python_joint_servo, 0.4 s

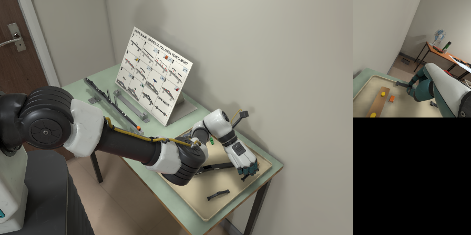R joints -11 53 62 22 -97 148, 105 -733 48, -14 -27 -95, -93 -29 22, 0, tips 15 37 124, 17 55 125, 7 45 63, -10 41 57, -22 41 51. Torso joints 451. Base. Camera -462 -330 916, 71 -17 -68, -23 -97 0
arm.servo_j([-0.199, 0.930, 1.084, 0.375, -1.690, 2.591])
arm.gripper.move(0.000)
arm.move_thumb(0.015, 0.037, 0.124)
arm.move_index(0.017, 0.055, 0.125)
arm.move_middle(0.007, 0.045, 0.063)
arm.move_ring(-0.010, 0.041, 0.057)
arm.move_little(-0.022, 0.041, 0.051)
torso.move(0.451)
base.move(0.000, 0.000, 0.000)

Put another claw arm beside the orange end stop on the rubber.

arm.servo_j([-0.272, 1.001, 1.257, 0.478, -1.724, 2.559])
arm.move_thumb(0.016, 0.048, 0.120)
arm.move_index(0.017, 0.046, 0.122)
arm.move_middle(0.007, 0.045, 0.062)
arm.move_ring(-0.010, 0.043, 0.056)
arm.move_little(-0.021, 0.041, 0.052)
